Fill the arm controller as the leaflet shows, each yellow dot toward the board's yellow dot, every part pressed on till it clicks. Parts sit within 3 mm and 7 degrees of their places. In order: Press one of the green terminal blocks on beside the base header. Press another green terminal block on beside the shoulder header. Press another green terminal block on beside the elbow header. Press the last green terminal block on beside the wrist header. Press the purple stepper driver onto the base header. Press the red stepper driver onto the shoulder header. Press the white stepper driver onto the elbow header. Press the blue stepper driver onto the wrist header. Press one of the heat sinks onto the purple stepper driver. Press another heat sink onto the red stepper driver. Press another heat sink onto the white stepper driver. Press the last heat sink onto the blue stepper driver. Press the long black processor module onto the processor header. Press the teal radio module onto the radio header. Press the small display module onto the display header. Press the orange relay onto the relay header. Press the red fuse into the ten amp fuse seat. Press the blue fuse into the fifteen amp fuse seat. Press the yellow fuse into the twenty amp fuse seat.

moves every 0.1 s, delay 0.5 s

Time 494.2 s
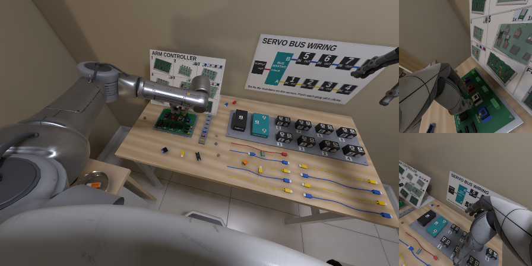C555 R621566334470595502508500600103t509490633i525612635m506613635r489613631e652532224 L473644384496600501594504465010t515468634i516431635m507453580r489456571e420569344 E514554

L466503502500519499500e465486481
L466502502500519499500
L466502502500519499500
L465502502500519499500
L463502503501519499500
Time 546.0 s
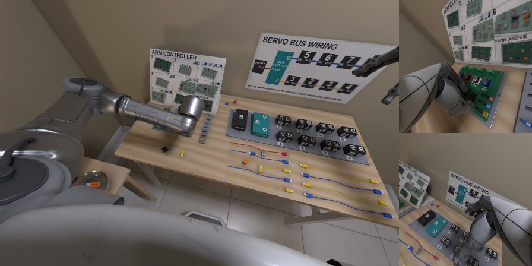C555 R621564334470595502508500600103t509490633i525612635m506613635r489613631e652532224 L480644366497600504560504420014t515471634i516428635m507453580r489457571e409578338 E514554

L536501485500531499500
L536501485500531499500
L538500487499532499500
L539500487499532499500e513489507
L539499486500532499500e516489507
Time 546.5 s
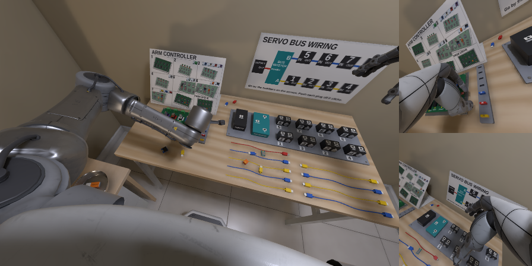C555 R621564334470595502508500600103t509490633i525612635m506613635r489613631e652532224 L502644358499600504508504400014t515471634i516428635m507453580r489457571e417576341 E514554

L538500486500531499500e517489507
L539501486499532499500e520491506
L541501487499532499500e524488507
L543501486499532499500e530487507
L545500485499531499500e537483507
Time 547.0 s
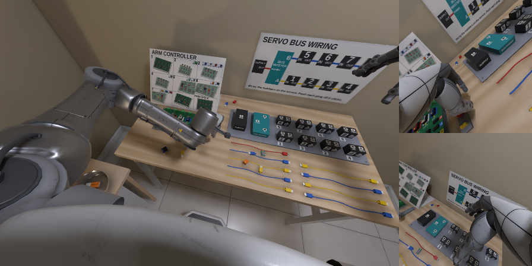C555 R621564334470595502508500600103t509490633i525612635m506613635r489613631e652532224 L522645351501600504453504412014t515471634i516428635m507453580r489457571e423574343 E514554

L548499484499531499500e544482505
L549499484499530499500e551478503
L550499484499527499500e556474500
L547499486500523499500
L543499487500519499500
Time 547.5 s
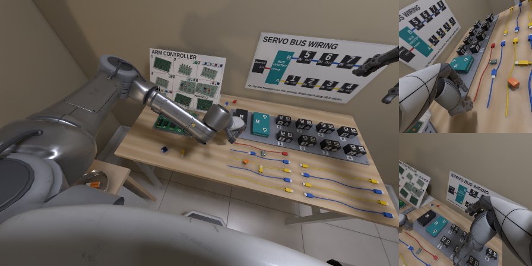C555 R621564334470595502508500600103t509490633i525612635m506613635r489613631e652532224 L543646343502600503413503450014t515471634i516428635m507453580r489457571e436567347 E514554

L534499489499514499500
L525499491500509499500
L514499494500504499500
L505499497
hold
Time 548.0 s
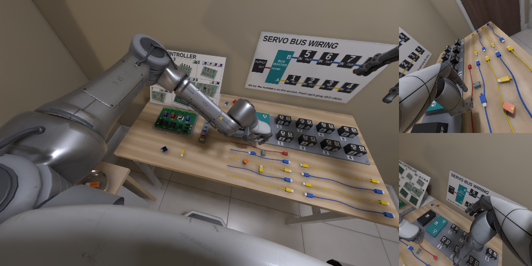C555 R621564334470595502508500600103t509490633i525612635m506613635r489613631e652532224 L568646335502600501400502496014t515471634i516428635m507453580r489457571e462555348 E514554

hold
hold
hold
hold
L499499499
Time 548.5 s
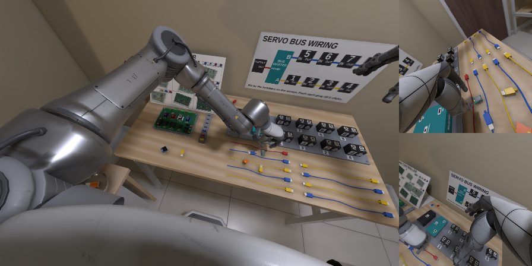C555 R621564334470595502508500600103t509490633i525612635m506613635r489613631e652532224 L577646332503600500400503508014t515471634i516428635m507453580r489457571e476550344 E514554

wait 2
L499503497
L498510495
L498518493
L498522494500501500500
L498521495
